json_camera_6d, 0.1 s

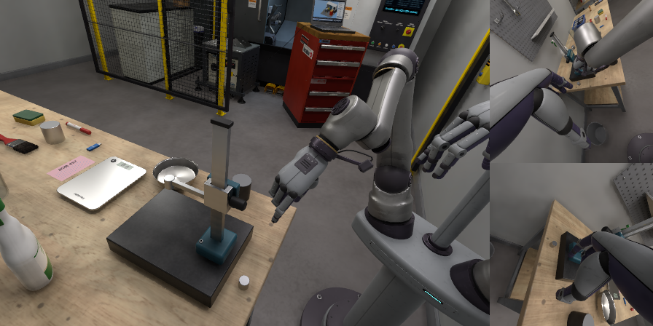R 97 103 617, -23 67 70, -73 35 -58, 44, tips 17 5 137, 27 96 138, 6 36 99, -11 30 89. L 388 -1 465, -9 80 59, 99 3 12, 106, tips 17 12 136, 28 -115 137, 6 -116 138, -18 -116 134. Camera 1496, 9 -80 -59
{"right": {"position": [0.097, 0.103, 0.617], "rotation": [0.639, 0.651, -0.410, -0.733, 0.353, -0.582], "gripper": 0.044, "thumb": [0.017, 0.005, 0.137], "index": [0.027, 0.096, 0.138], "middle": [0.006, 0.036, 0.099], "ring": [-0.011, 0.030, 0.089]}, "left": {"position": [0.388, -0.001, 0.465], "rotation": [-0.078, -0.597, 0.798, 0.993, 0.028, 0.119], "gripper": 0.106, "thumb": [0.017, 0.012, 0.136], "index": [0.028, -0.115, 0.137], "middle": [0.006, -0.116, 0.138], "ring": [-0.018, -0.116, 0.134]}}

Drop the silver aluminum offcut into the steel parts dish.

{"right": {"position": [0.077, 0.140, 0.606], "rotation": [0.657, 0.667, -0.352, -0.702, 0.371, -0.607], "gripper": 0.040, "thumb": [0.017, 0.008, 0.137], "index": [0.027, 0.092, 0.138], "middle": [0.005, 0.036, 0.099], "ring": [-0.011, 0.030, 0.089]}, "left": {"position": [0.388, -0.001, 0.466], "rotation": [-0.078, -0.599, 0.797, 0.993, 0.028, 0.118], "gripper": 0.106, "thumb": [0.017, 0.012, 0.136], "index": [0.028, -0.115, 0.137], "middle": [0.005, -0.116, 0.138], "ring": [-0.018, -0.116, 0.134]}}
